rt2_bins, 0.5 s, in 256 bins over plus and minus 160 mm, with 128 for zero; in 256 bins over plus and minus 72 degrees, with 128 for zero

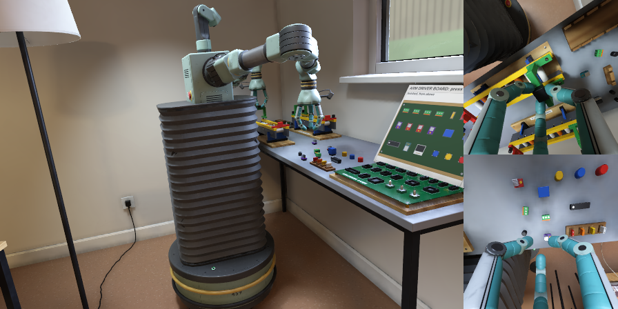R 361 -318 860, 0 0 -100, -59 -81 0, 30, tips 0 -23 147, 20 11 147, -20 12 146. L 346 246 907, 0 -2 -100, 0 100 -2, 21, tips 0 16 146, 18 -10 146, -17 -10 146. Base. Camera -253 -1479 1093, 23 94 -24, 96 -26 -10

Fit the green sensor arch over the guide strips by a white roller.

0 128 128 128 128 128 128 202 128 128 128 128 128 128 128 128 128 128 128 119 128 128 128 243 128 128 128 128 128 128 128 128 128 128 128 128
